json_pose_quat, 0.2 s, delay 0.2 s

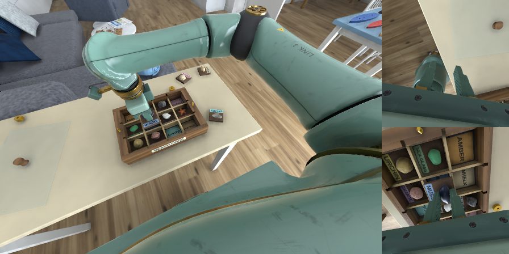R 478 7 876, 7 -7 -99, 100 1 7, 19. L 320 423 977, 0 -1 -100, 84 -54 0, 36. Base. Camera 184 -26 1230, 46 -20 -86, -40 -92 0
{"right": {"position": [0.478, 0.007, 0.876], "rotation": [0.052, 0.702, 0.710, 0.000], "gripper": 0.019}, "left": {"position": [0.320, 0.423, 0.977], "rotation": [0.003, 0.877, 0.481, -0.002], "gripper": 0.036}, "base": [0.000, 0.000, 0.000]}

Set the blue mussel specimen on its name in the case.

{"right": {"position": [0.474, 0.010, 0.860], "rotation": [0.031, 0.703, 0.711, 0.002], "gripper": 0.000}, "left": {"position": [0.320, 0.422, 0.977]}}
